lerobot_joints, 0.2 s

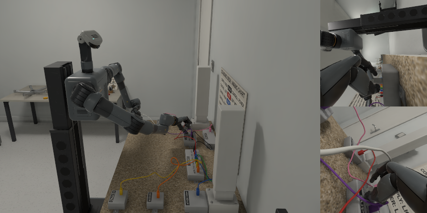R joints 57 6 -84 56 -24 -29 71, 644 210 69, 62 6 -78, 45 78 42, 18, tips 21 20 125, 25 65 125, 6 44 75, -13 40 66. L joints 15 94 -91 83 11 91 -41, 287 405 61, 61 -66 -44, 55 75 -37, 12, tips 16 -26 123, 25 -66 125, 6 -44 75, -13 -40 66. Torso joints 652. Base. Camera 496 -1399 808, -3 94 -34, 100 3 0
{"right_j1.pos": 57.4, "right_j2.pos": 6.5, "right_j3.pos": -84.2, "right_j4.pos": 56.1, "right_j5.pos": -24.5, "right_j6.pos": -29.1, "right_j7.pos": 71.2, "right_grip.pos": 19, "right_thumb_x.pos": 21.2, "right_thumb_y.pos": 20.0, "right_thumb_z.pos": 124.9, "right_index_x.pos": 25.1, "right_index_y.pos": 65.0, "right_index_z.pos": 125.0, "right_middle_x.pos": 5.6, "right_middle_y.pos": 44.2, "right_middle_z.pos": 75.0, "right_ring_x.pos": -13.1, "right_ring_y.pos": 40.5, "right_ring_z.pos": 66.4, "left_j1.pos": 14.6, "left_j2.pos": 93.7, "left_j3.pos": -91.3, "left_j4.pos": 82.8, "left_j5.pos": 11.0, "left_j6.pos": 91.0, "left_j7.pos": -40.9, "left_grip.pos": 13, "left_thumb_x.pos": 16.5, "left_thumb_y.pos": -26.4, "left_thumb_z.pos": 123.4, "left_index_x.pos": 25.3, "left_index_y.pos": -66.4, "left_index_z.pos": 124.9, "left_middle_x.pos": 5.6, "left_middle_y.pos": -43.6, "left_middle_z.pos": 74.5, "left_ring_x.pos": -13.1, "left_ring_y.pos": -40.2, "left_ring_z.pos": 66.4, "t1.pos": 651.7, "forward.pos": 0.0, "left.pos": 0.0, "turn_left.pos": 0.0}

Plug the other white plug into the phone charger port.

{"right_j1.pos": 60.6, "right_j2.pos": 7.8, "right_j3.pos": -86.8, "right_j4.pos": 62.3, "right_j5.pos": -15.2, "right_j6.pos": -35.4, "right_j7.pos": 64.4, "right_grip.pos": 16, "right_thumb_x.pos": 18.2, "right_thumb_y.pos": 25.0, "right_thumb_z.pos": 123.9, "right_index_x.pos": 25.3, "right_index_y.pos": 64.8, "right_index_z.pos": 124.5, "right_middle_x.pos": 5.6, "right_middle_y.pos": 44.2, "right_middle_z.pos": 74.9, "right_ring_x.pos": -13.3, "right_ring_y.pos": 40.5, "right_ring_z.pos": 66.5, "left_j1.pos": 13.6, "left_j2.pos": 94.7, "left_j3.pos": -91.6, "left_j4.pos": 82.3, "left_j5.pos": 10.9, "left_j6.pos": 92.7, "left_j7.pos": -41.9, "left_grip.pos": 13, "left_thumb_x.pos": 16.3, "left_thumb_y.pos": -26.5, "left_thumb_z.pos": 123.6, "left_index_x.pos": 25.0, "left_index_y.pos": -66.2, "left_index_z.pos": 124.8, "left_middle_x.pos": 5.6, "left_middle_y.pos": -43.9, "left_middle_z.pos": 73.8, "left_ring_x.pos": -13.3, "left_ring_y.pos": -40.6, "left_ring_z.pos": 66.1, "t1.pos": 651.4, "forward.pos": 0.0, "left.pos": 0.0, "turn_left.pos": 0.0}
